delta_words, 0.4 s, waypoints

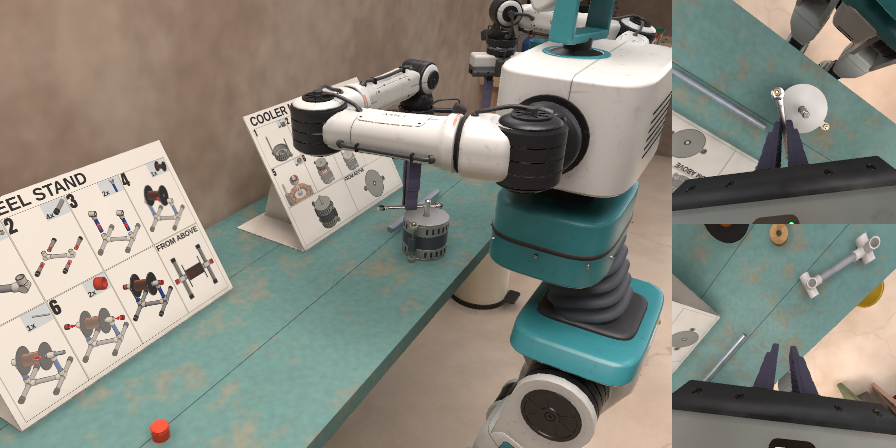R 381 440 1410, 0 100 0, 100 0 3, 20. L 156 521 1125, 0 100 0, 16 0 -99, 9. Base. Camera 618, 0 45 89, 100 0 0

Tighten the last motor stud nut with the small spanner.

R right 0 L left 1 away 5 cw 4 close 9 B500500500
